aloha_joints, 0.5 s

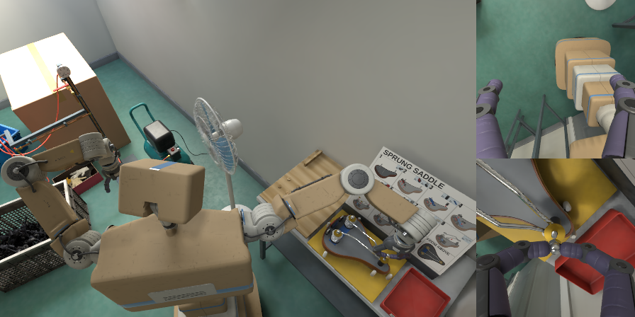R joints 149 64 60 78 70 27 -133, -57 -713 136, 0 1 -100, -34 -94 -1, 9, tips 0 -13 130, 0 12 130. L joints 134 34 -105 116 -84 36 -100, 331 238 264, 0 0 -100, 0 -100 0, 126, tips 0 75 146, 0 -74 147. Torso joints 496. Base. Camera -374 -193 1203, 63 -3 -77, -13 -99 -7
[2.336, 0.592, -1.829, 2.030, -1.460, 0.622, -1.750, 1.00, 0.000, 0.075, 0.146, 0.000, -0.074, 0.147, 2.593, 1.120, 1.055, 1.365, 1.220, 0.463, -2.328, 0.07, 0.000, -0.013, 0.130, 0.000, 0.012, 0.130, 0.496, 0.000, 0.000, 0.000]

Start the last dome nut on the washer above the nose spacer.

[2.337, 0.592, -1.828, 2.032, -1.460, 0.622, -1.748, 1.00, 0.000, 0.075, 0.146, 0.000, -0.074, 0.147, 2.557, 1.140, 1.107, 1.388, 1.186, 0.423, -2.355, 0.00, 0.000, -0.009, 0.127, 0.000, 0.003, 0.125, 0.496, 0.000, 0.000, 0.000]
